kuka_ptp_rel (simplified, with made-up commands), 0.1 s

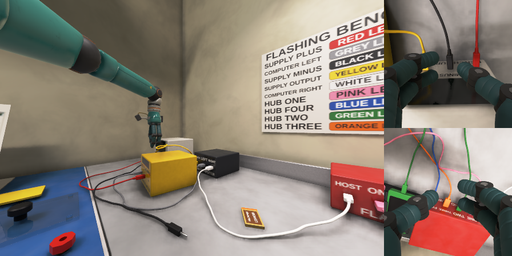R joints 119 74 -68 111 111 -100 -36, 447 -194 214, 0 0 -100, -21 98 0, 21, tips 0 -19 146, 12 19 147, -12 19 147. L joints 122 83 -114 55 -61 84 61, 547 546 115, -4 -3 -100, 34 94 -4, 20, tips 0 19 145, 12 -18 147, -12 -19 147. Torso joints 407. Base. Head 36 0. Camera 172 53 188, 81 59 0, 59 -81 0

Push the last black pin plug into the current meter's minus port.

R: PTP_REL {A1 0.38, A2 0.02, A3 0.16, A4 -0.06, A5 0.17, A6 -0.28, A7 0.10}
R: GRIP(21.5)
L: PTP_REL {A1 2.81, A2 0.52, A3 -1.57, A4 0.12, A5 0.10, A6 1.29, A7 -0.12}
L: GRIP(19.9)
SET_torso({t1 -1.7})
